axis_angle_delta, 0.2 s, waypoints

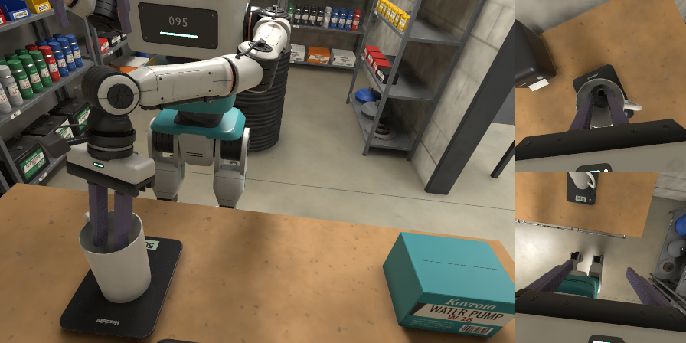R 303 -137 402, 0 0 -100, 0 -100 0, 128. L 664 15 146, 27 -8 -96, -28 -96 0, 32. Camera 995 263 589, -79 -2 -61, -9 99 8

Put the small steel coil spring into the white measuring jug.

right position: 0.0 0.0 0.0
left position: -0.9 0.2 4.6; rotation: 0.13 0.99 -0.11 0.1
